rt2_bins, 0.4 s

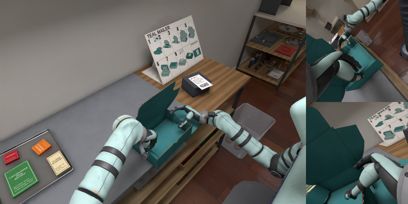R 530 -154 922, 39 91 -17, 92 -38 9, 60, tips 4 -10 102, 17 60 105, 7 66 106. L 484 55 943, 7 10 -99, -6 99 9, 13, tips 12 -27 105, 18 -52 106, 3 -52 105. Base. Camera 170 332 1575, 52 -51 -68, -70 -72 0

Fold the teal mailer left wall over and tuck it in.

0 128 128 128 128 128 128 66 128 128 128 128 128 128 128 128 128 125 129 126 136 138 130 253 128 122 128 128 134 128 128 133 128 128 128 128
